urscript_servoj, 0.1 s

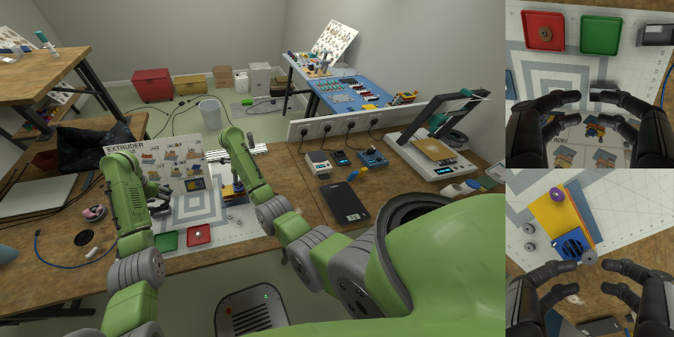R joints -12 24 25 62 102 159 148, 571 -126 123, -8 -15 -99, 88 -48 0, 31, tips 18 -24 131, 18 23 130, -18 23 130, -18 -23 131. L joints 8 3 55 55 121 149 21, 543 251 141, 0 -4 -100, 2 100 -4, 22, tips 18 19 131, 18 -19 131, -18 -19 131, -18 19 131. Torso joints 847. Base. Camera 108 -21 789, 60 -19 -78, -29 -96 0
servoj([-0.2129, 0.4231, 0.4359, 1.0744, 1.7842, 2.7665, 2.5841]) # right
rq_move(192) # right
set_thumb([0.018, -0.024, 0.131]) # right
set_index([0.018, 0.023, 0.130]) # right
set_middle([-0.018, 0.023, 0.130]) # right
set_ring([-0.018, -0.023, 0.131]) # right
servoj([0.1342, 0.0445, 0.9650, 0.9665, 2.1097, 2.6078, 0.3617]) # left
rq_move(210) # left
set_thumb([0.018, 0.019, 0.131]) # left
set_index([0.018, -0.019, 0.131]) # left
set_middle([-0.018, -0.019, 0.131]) # left
set_ring([-0.018, 0.019, 0.131]) # left
set_torso([0.847])
set_base([0.000, 0.000, 0.0000])

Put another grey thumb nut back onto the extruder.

servoj([-0.2257, 0.3644, 0.5624, 1.0348, 1.7194, 2.8247, 2.4396]) # right
servoj([0.1344, 0.0432, 0.9662, 0.9671, 2.1094, 2.6084, 0.3611]) # left
set_base([0.000, 0.000, -0.0002])
